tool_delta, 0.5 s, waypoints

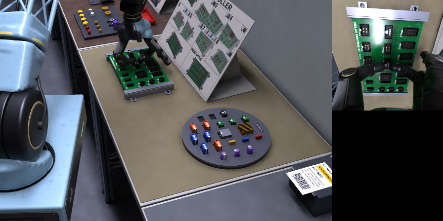R -104 879 1390, 3 100 3, 95 -4 32, 8, tips 0 -18 157, 30 95 176, 0 13 159, -30 103 173. Camera 919, 0 62 79, 100 0 0

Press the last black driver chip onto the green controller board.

R498500483500500500504t500498500i500517491m500502500r500515490
